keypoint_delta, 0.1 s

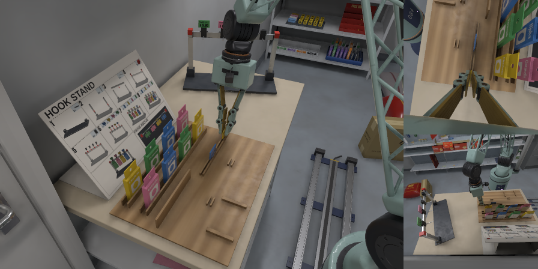R 89 623 778, -9 98 -19, -91 0 42, 8. Base. Camera 1529, 1 64 76, 100 -1 0

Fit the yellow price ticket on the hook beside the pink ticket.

R500500500493500503507500497 B500500500
